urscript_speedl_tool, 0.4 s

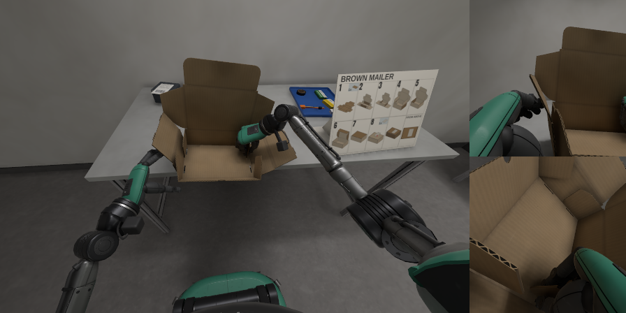R 53 452 427, -1 98 19, -100 -1 1, 0, tips 16 37 125, 22 49 125, 4 50 123, -12 49 121, -27 48 109. L -178 378 276, 51 55 66, 31 59 -74, 96, tips 15 12 123, 18 -110 122, 4 -107 125, -13 -107 121, -27 -102 103. Base. Head -8 40. Camera 1272, 2 75 66, 100 -2 0

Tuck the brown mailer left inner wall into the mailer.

speedl(in_tool([0.000, 0.000, 0.000, 0.00, 0.00, 0.00]), a=5) # right
rq_move(255) # right
set_thumb([0.000, 0.000, 0.000]) # right
set_index([0.000, 0.000, 0.000]) # right
set_middle([0.000, 0.000, 0.000]) # right
set_ring([0.000, 0.000, 0.000]) # right
set_little([0.000, 0.000, 0.000]) # right
speedl(in_tool([0.042, -0.051, 0.071, -0.23, -0.19, 0.24]), a=5) # left
rq_move(0) # left
set_thumb([0.000, 0.000, 0.000]) # left
set_index([0.003, 0.007, 0.003]) # left
set_middle([0.000, 0.000, 0.000]) # left
set_ring([0.000, 0.000, 0.000]) # left
set_little([0.000, 0.000, 0.000]) # left
set_base([0.000, 0.000, 0.000])
set_head([0.00, 0.00])
